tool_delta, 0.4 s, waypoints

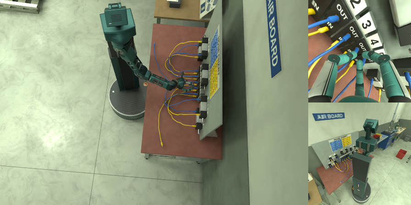R 383 1984 780, 92 38 -8, 12 -47 -88, 16, tips 0 -17 153, 14 8 152, -14 8 152. Base. Camera 2122, 3 95 30, 100 -3 0

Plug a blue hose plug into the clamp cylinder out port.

R526464373512494496501t500500500i499500500m500500500 B500500500
